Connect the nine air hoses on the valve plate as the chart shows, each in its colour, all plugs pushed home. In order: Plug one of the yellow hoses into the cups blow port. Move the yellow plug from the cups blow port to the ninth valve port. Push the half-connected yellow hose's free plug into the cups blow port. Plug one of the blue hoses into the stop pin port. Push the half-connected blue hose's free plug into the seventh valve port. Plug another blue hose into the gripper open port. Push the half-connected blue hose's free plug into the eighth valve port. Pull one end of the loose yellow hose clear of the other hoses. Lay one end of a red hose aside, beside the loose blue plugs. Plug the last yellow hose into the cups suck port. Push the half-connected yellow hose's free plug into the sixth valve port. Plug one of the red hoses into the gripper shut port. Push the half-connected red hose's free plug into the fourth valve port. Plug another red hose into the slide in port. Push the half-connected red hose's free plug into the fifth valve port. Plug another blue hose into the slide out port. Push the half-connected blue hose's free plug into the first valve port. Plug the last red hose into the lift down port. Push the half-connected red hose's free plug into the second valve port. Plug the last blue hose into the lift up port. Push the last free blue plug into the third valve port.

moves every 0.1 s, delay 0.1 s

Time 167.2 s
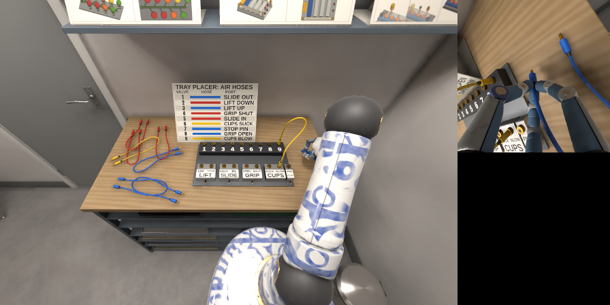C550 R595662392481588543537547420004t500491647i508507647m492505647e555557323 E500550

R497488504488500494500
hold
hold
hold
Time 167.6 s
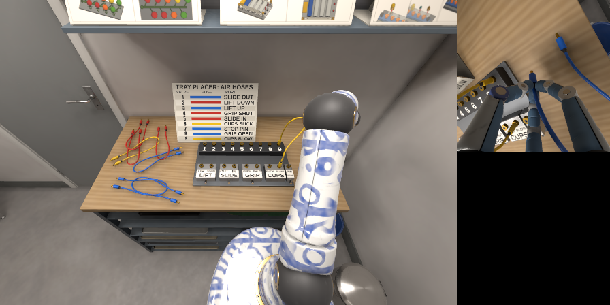C550 R594658393488594530540533414003t500491647i508507647m492505647e550558325 E500550

R500500499
hold
hold
hold
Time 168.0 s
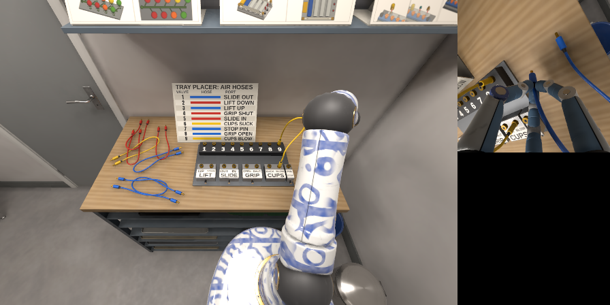C550 R594658393488595530540533414003t500491647i508507647m492505647e550558325 E500550

hold
R500491494490503500500
R500482488480505499500
R501477485475506498500
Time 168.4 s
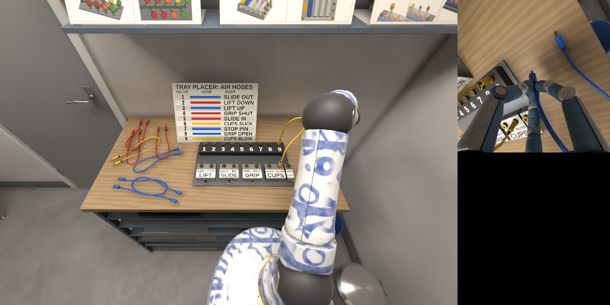C550 R594656391488597522538525411003t500491647i508507647m492505647e547560327 E500550

R502478482475506497500
R500478478475507496500
R493479473476508496500
R480485468483508498500
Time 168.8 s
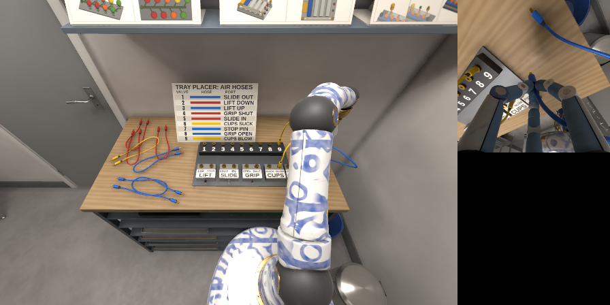C550 R594647382493599488529491405004t500491647i509506647m492505647e543564330 E500550

R469493468490508499500e471486490
R459501480495506500500
R456507496
R463509507499501500500
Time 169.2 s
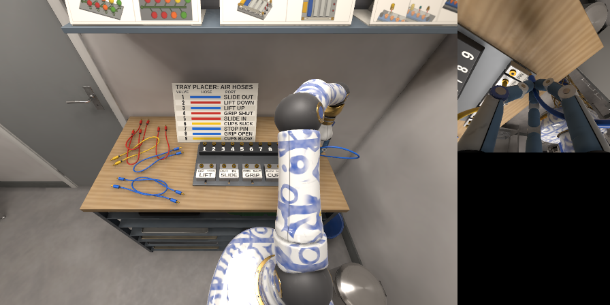C550 R580645372493597477520479404004t500491646i510505647m492505647e532559327 E500550

R474508510499501500500
R486505508
hold
Rt500496501i493505500m502496498
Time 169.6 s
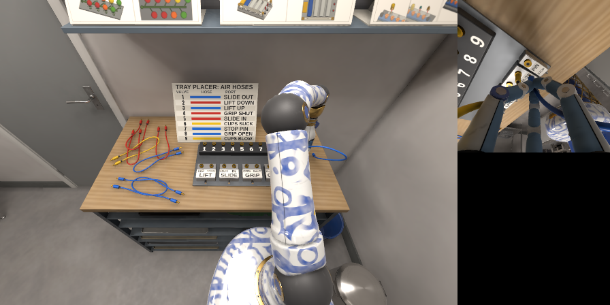C550 R571648375493597476519478404003t500492646i511499646m492506647e528560327 E500550

Rt500494502i493505501m502494498
Rt500492503i492504500m503491497
Rt500493503i491504499m506490496
Rt500497501i491504497m507491495
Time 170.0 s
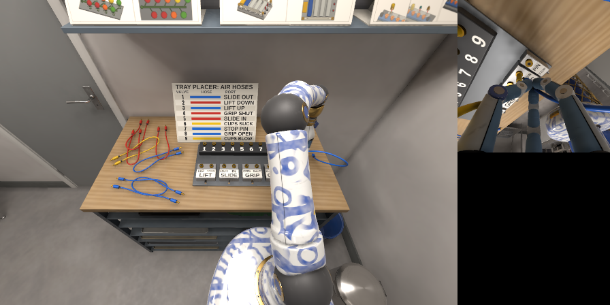C550 R571647375492597476519478404007t500486648i509501648m489504648e529560327 E500550

Rt500503499i493505498m508493495
hold
hold
hold
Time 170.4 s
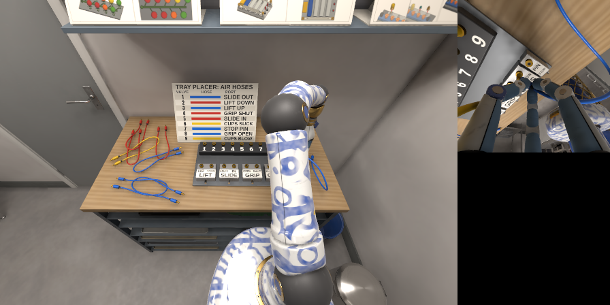C550 R571647375492597476519478404008t500485649i509502648m489504648e529560327 E500550

hold
hold
hold
hold
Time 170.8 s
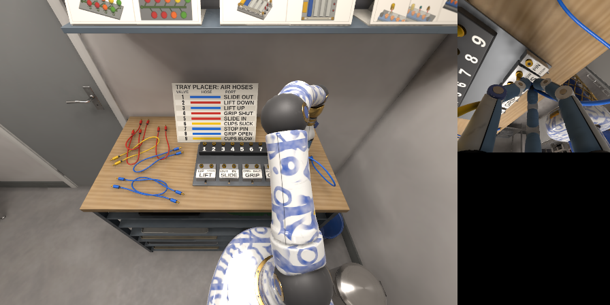C550 R571647375492597476519478404008t500485649i509502648m489504648e529560327 E500550

hold
hold
hold
hold
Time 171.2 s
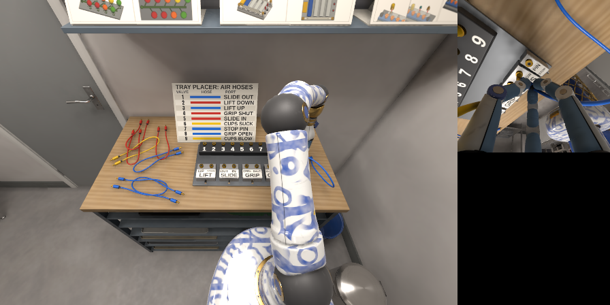C550 R571647375492597476519478404008t500485649i509502648m489504648e529560327 E500550

hold
hold
R503498499500498500500
R516490498500491500500
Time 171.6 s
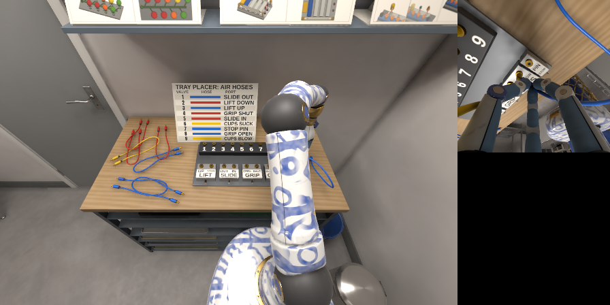C550 R571647375492597476519478404008t500485649i509502648m489504648e529560327 E500550

R530480498500484500500
R535472501500482500500
R532468506500484500500
R525466511500488500500
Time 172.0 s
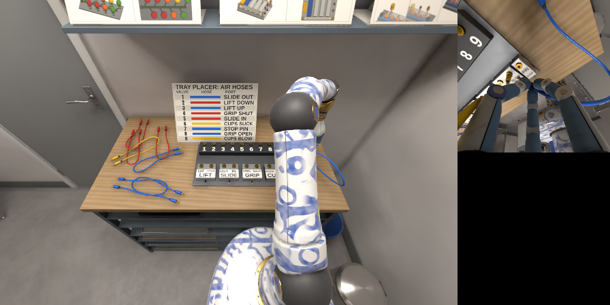C550 R583638375498597476539478411008t500485649i509503648m489504648e536559327 E500550

R522465515500491500500
R519464518500493500500
R517465519500495500500
R512472516499496500500
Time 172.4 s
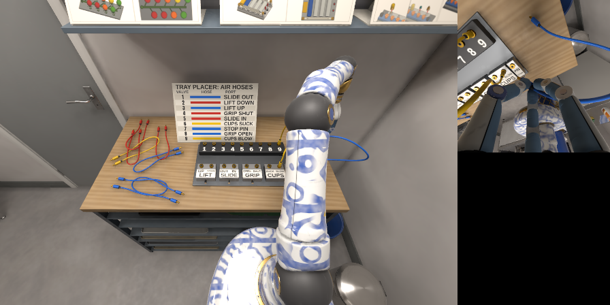C550 R592623382501597476550479416008t500485649i509503648m489504648e546563330 E500550

R508480512499497500500
R503489507
hold
hold
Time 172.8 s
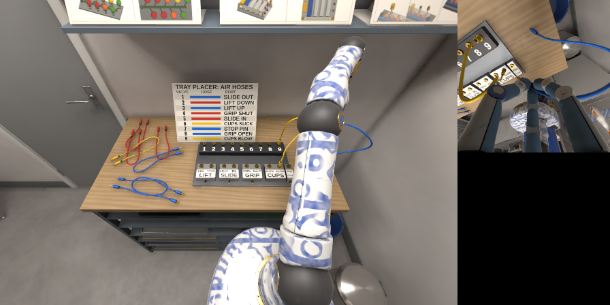C550 R595616386502597475553478418008t500485649i509503648m489504648e552568332 E500550

hold
hold
hold
hold
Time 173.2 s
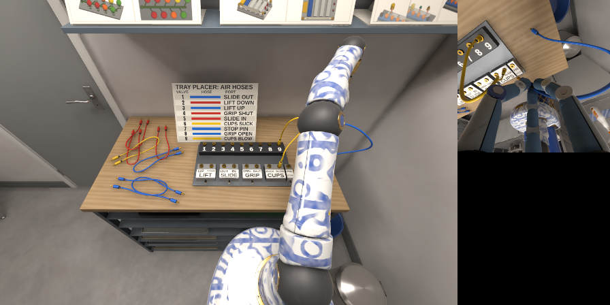C550 R595616386501597475553478418008t500485649i509503648m489504648e552568332 E500550

hold
hold
hold
R498512493507504500500
